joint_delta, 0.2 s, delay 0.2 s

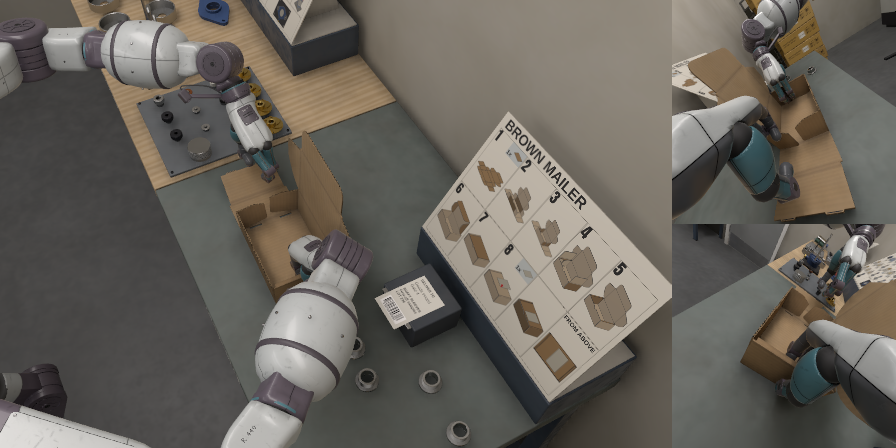R joints 102 45 -82 89 105 -63 -53, 746 -135 27, 1 -5 -100, 0 100 -5, 3, tips 22 46 152, 31 69 152, 6 69 153. L joints 94 50 -68 92 109 -60 -49, 753 152 82, 3 -16 -99, -17 97 -16, 26, tips 26 -27 132, 24 -92 135, 8 -54 93. Torso joints 425. Base. Camera 488 -784 1201, 26 53 -81, 90 -44 0

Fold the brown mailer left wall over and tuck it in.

R491495495489497504491497t503529488i499485494m501492497 L515545485542471541653518t496515520i497489519m500501499 B500500500
